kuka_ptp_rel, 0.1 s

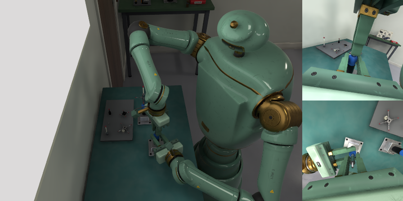R joints 122 11 -111 105 -94 82 -125, 405 -5 129, 0 0 -100, 12 -99 0, 20. L joints 29 35 -43 114 117 -47 130, 406 -7 92, 8 -99 -10, -100 -8 0, 24. Torso joints 313. Base. Camera 665 535 895, -29 -65 -70, -91 41 -1

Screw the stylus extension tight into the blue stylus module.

R: PTP_REL {A1 0.04, A2 0.09, A3 -0.05, A4 0.20, A5 0.08, A6 -0.23, A7 -9.47}
R: GRIP(9.3)
L: GRIP(0.3)
